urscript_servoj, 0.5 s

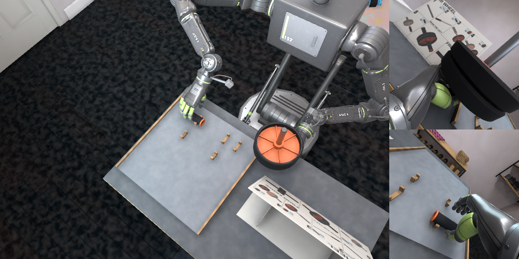R joints 108 49 -124 119 41 -60 88, 513 -207 79, 14 -5 -99, 99 0 14, 57, tips 15 10 125, 21 83 126, 4 83 125, -13 83 122, -27 85 109. L joints -5 34 -29 125 -41 -43 149, 473 156 67, 75 -63 -17, -65 -76 -3, 25, tips 16 -25 125, 21 -65 125, 4 -66 125, -13 -65 122, -28 -63 109. Torso joints 377. Base. Camera 941 250 1156, -30 -34 -89, -62 78 -8
servoj([1.8823, 0.8629, -2.1569, 2.0730, 0.7079, -1.0386, 1.5443]) # right
rq_move(102) # right
set_thumb([0.015, 0.010, 0.125]) # right
set_index([0.021, 0.083, 0.126]) # right
set_middle([0.004, 0.083, 0.125]) # right
set_ring([-0.013, 0.083, 0.122]) # right
set_little([-0.027, 0.085, 0.109]) # right
servoj([-0.0905, 0.5969, -0.5136, 2.1821, -0.7156, -0.7419, 2.6013]) # left
rq_move(187) # left
set_thumb([0.016, -0.025, 0.125]) # left
set_index([0.021, -0.065, 0.125]) # left
set_middle([0.004, -0.066, 0.125]) # left
set_ring([-0.013, -0.065, 0.122]) # left
set_little([-0.028, -0.063, 0.109]) # left
set_torso([0.377])
set_base([0.000, 0.000, 0.0000])

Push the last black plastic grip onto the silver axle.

servoj([1.8515, 0.8605, -2.1590, 2.0615, 0.6746, -1.0303, 1.5591]) # right
rq_move(103) # right
set_little([-0.027, 0.086, 0.109]) # right
servoj([-0.0903, 0.5975, -0.5136, 2.1825, -0.7140, -0.7423, 2.6014]) # left
rq_move(227) # left
set_thumb([0.018, -0.059, 0.112]) # left
set_index([0.020, -0.046, 0.118]) # left
set_middle([0.004, -0.055, 0.121]) # left
set_ring([-0.013, -0.062, 0.120]) # left
set_base([0.000, 0.000, -0.0002])
